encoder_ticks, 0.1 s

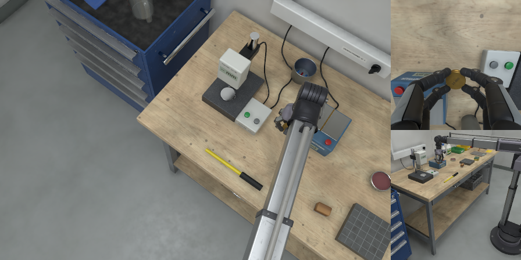R joints 74 208 242 0 -90 -79, 300 -895 1012, 0 0 -100, 100 8 0, 16, tips 19 -16 145, 18 16 145, -18 18 145, -18 -19 145. Torso joints 928. Camera 304 -351 2097, 22 -29 -93, -79 -61 0
2895,208,242,2051,1022,1150,16,19,-16,145,18,16,145,-18,18,145,-18,-19,145,928

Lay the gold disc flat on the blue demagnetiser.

2924,223,257,2047,1024,1109,1,18,-9,142,19,6,141,-17,4,140,-17,-5,140,929
